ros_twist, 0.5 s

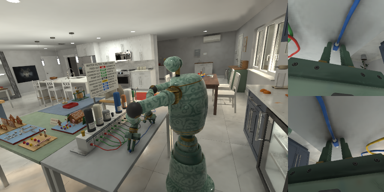R 344 -14 17, 0 -50 -87, 100 -1 0, 24. L 344 427 18, 0 50 -86, -100 -1 0, 24. Base. Camera -150 1133 654, 43 -86 -27, -90 -42 -8

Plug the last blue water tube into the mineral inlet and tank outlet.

right_twist: {linear: {x: 0.001, y: 0.000, z: -0.001}, angular: {x: 0.00, y: 0.00, z: -0.01}}
right_gripper: {position: 0.000}
left_twist: {linear: {x: 0.001, y: 0.000, z: -0.001}, angular: {x: 0.00, y: 0.00, z: 0.00}}
left_gripper: {position: 0.000}
cmd_vel: {linear: {x: 0.000, y: 0.000}, angular: {z: 0.000}}
